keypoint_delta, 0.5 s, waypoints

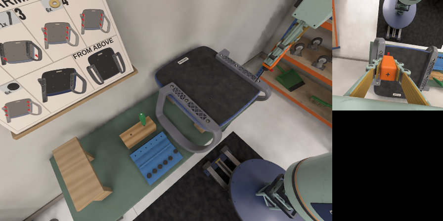R 438 434 503, -8 100 5, -78 -3 -63, 41. Base. Camera 841, -1 87 50, 100 1 0

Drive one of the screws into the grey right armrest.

R528514521489499491520502517 B500499500
